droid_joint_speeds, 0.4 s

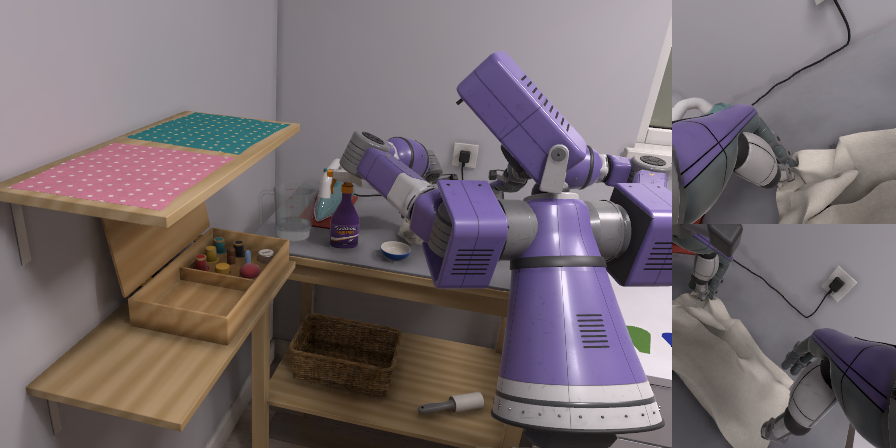R joints 129 40 -91 118 -120 83 -100, 528 -81 99, 0 0 -100, 100 0 0, 71, tips 15 4 124, 21 90 125, 4 90 125, -12 90 121. L joints 138 32 -116 92 63 -57 77, 648 117 52, 5 0 -100, -100 -7 -5, 0, tips 14 -39 125, 21 -50 125, 4 -48 125, -13 -46 122. Torso joints 355. Base. Camera -860 556 676, 91 -12 -40, -11 -99 6

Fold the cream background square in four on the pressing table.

[0.08, 0.29, 0.11, 0.14, 0.16, -0.04, -0.11, 0.26, 0.000, 0.000, 0.000, 0.000, 0.000, 0.000, 0.000, 0.000, 0.000, 0.000, 0.000, 0.000, 0.26, 0.00, 0.07, 0.16, -0.02, -0.12, 0.07, 1.00, 0.000, 0.000, 0.000, 0.000, 0.000, 0.000, 0.000, 0.000, 0.000, 0.000, 0.000, 0.000, 0.001, 0.000, 0.000, 0.000]
